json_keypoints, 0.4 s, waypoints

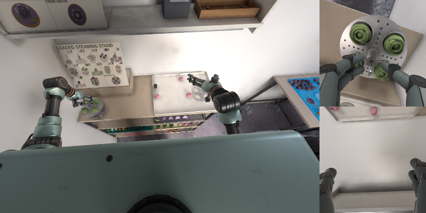R 500 -269 1199, 91 0 -42, 0 100 0, 126, tips 0 -75 146, 12 74 147, -12 74 147. L 498 482 993, 7 -2 -100, -26 97 -4, 28, tips 0 23 145, 12 -22 147, -12 -22 146. Base. Camera 115 -3 1658, 43 -3 -90, -7 -100 0
{"right": {"points": [391.6, -269.0, 1249.7, 500.4, -342.0, 1199.0, 500.1, -195.9, 1198.8], "thumb": [0.0, -74.9, 145.6], "index": [11.5, 73.7, 146.7], "middle": [-11.5, 73.7, 146.7]}, "left": {"points": [489.2, 484.4, 1113.0, 491.8, 504.9, 992.4, 504.2, 458.4, 994.4], "thumb": [0.0, 22.9, 145.0], "index": [11.5, -22.2, 146.5], "middle": [-11.5, -22.3, 146.0]}, "base": [0.0, 0.0, 0.000]}

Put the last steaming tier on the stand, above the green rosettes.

{"right": {"points": [391.2, -269.0, 1249.8, 500.1, -341.9, 1199.2, 499.8, -195.8, 1198.9], "index": [11.5, 73.6, 146.8], "middle": [-11.5, 73.6, 146.8]}, "left": {"points": [497.3, 455.2, 1158.0, 496.3, 475.8, 1037.4, 513.0, 430.7, 1039.1], "thumb": [0.0, 23.1, 144.9], "index": [11.5, -22.8, 146.5], "middle": [-11.5, -22.5, 146.0]}, "base": [0.1, 0.0, 0.000]}
